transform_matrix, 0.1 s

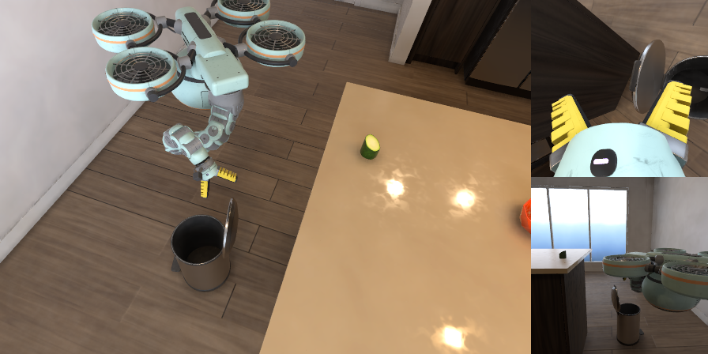R 547 -145 702, 64 29 -72, -14 -87 -48, 87. Camera 1218 -336 1677, -53 29 -79, 43 90 4
matrix: 0.759 -0.142 0.636 0.547 -0.405 -0.867 0.290 -0.145 0.510 -0.478 -0.715 0.702; gripper: 0.087

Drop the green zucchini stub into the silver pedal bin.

matrix: 0.757 -0.141 0.638 0.547 -0.406 -0.866 0.291 -0.145 0.511 -0.479 -0.714 0.718
